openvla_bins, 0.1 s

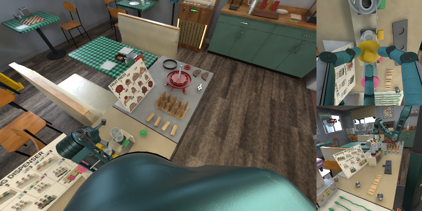R -302 205 613, 1 57 82, 42 74 -52, 38, tips 0 -27 153, 24 14 153, -24 14 153. Base. Head -25 55. Camera 923, 0 -57 -82

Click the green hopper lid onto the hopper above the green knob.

132 125 126 128 129 129 63 128 129 128 128 127 128 128 128 128 128 128 128 128 128
